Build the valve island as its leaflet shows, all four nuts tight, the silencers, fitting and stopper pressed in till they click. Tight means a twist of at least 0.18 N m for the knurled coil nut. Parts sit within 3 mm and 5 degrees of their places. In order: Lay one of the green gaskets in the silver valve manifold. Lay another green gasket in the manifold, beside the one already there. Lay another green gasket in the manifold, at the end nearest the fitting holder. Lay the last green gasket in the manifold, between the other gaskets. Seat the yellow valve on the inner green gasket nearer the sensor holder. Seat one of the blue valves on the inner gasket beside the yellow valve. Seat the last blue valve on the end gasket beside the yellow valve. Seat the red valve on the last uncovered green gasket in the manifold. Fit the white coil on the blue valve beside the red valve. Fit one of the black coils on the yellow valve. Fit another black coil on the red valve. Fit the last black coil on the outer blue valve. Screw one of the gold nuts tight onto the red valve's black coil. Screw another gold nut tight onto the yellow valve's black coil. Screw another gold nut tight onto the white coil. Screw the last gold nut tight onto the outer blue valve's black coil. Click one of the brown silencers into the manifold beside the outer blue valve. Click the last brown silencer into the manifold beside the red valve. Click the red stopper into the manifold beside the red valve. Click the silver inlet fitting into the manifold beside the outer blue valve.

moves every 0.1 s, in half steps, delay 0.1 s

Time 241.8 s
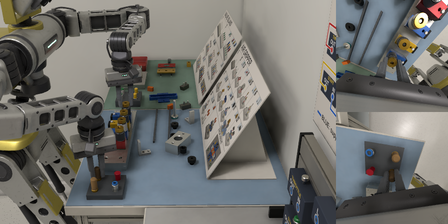C527 R445663475500600500406500465015e396592424 L458647551500600500402500481024e467592622

L502498498500510500511
L500498500
hold
L500500500500494500500
L500500500500468500500e500492498
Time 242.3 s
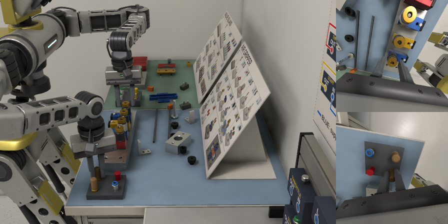C527 R445663475500600500406500465015e396592424 L458646551500600500400500495035e467592622

L500500500500438500500
L498500500500412500500
L498502500500392500500
L500500500500384500500
L500500500500384500500
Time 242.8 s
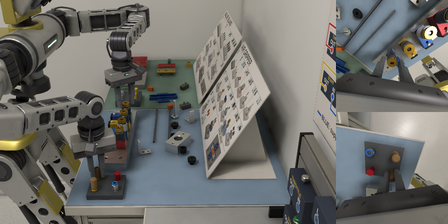C527 R445663475500600500406500465015e396592424 L458646551500600500424500435035e467591622

L500500500500384500500
Re500502500 L500500500500382500500e500494500
L500500500500382500500
L500500500500384500500
L500500500500384498500
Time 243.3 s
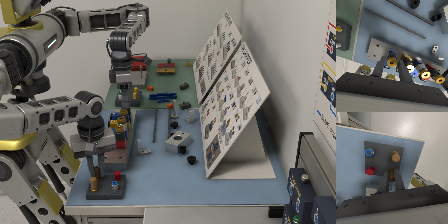C527 R445663475500600500406500465015e396592424 L458646551500600500525501403035e467590622

L500500500500382498500
L500500500500382500500e500496498
L500500500500384500500
L500500500500384500500
L500500500500384500500
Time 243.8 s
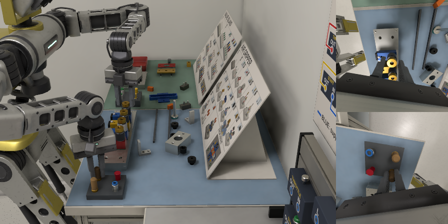C527 R445663475500600500406500465015e396592424 L458647551500600501598500481035e467590622

L500500500500382500500
L500500500500382498500e500494498
L500500500500384498500
L500500500500384500500
L500502500500384500500
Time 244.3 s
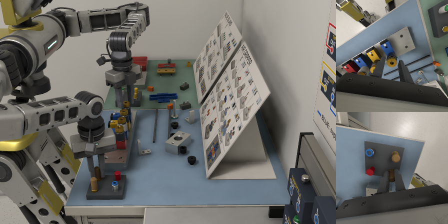C527 R445663475500600500406500465015e396592424 L458646551500600500560500580035e467589622

L500502500500384500500
L500500500500386500500e500490498
L500500500500394500500
L500500500500430500500
L500500500500470500477
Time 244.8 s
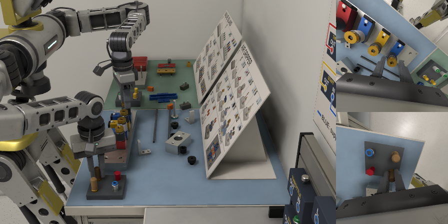C527 R445663475500600500406500465015e396592424 L458647551500600500458500591035e467588622

hold
L500500500500498500500
hold
hold
hold
L500500500500532500500
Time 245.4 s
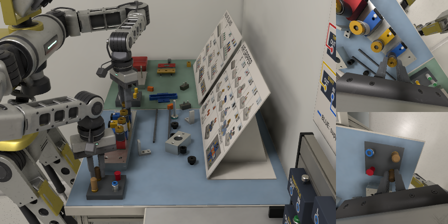C527 R445663475500600500406500465015e396592424 L458647551500600500445500584024e467588622

L500500500500566500500
L500500500500590500500
L500500500500608500500
L500500500500616500500
L500498500500616500500
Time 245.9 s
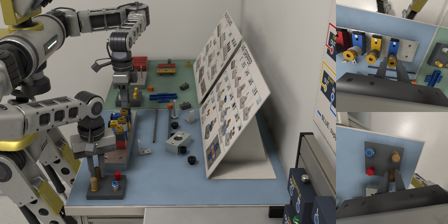C527 R445663475500600500406500465015e396592424 L458647551500600500519500598024e467589622

L500498500500616500500
L500498500500618500500
L500498500500618500500
L500498500500616500500
L500498500500616500500e500492498
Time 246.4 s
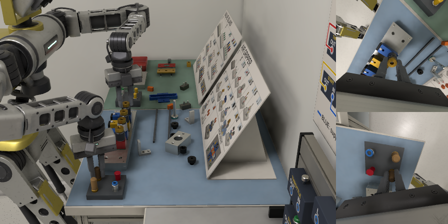C527 R445663475500600500406500465015e396592424 L458647551500600500597500526024e467590622

L500498500500618500500
L500498502500618500500
L500498502500616500500
L502498502500616500500
L502498500500618500500
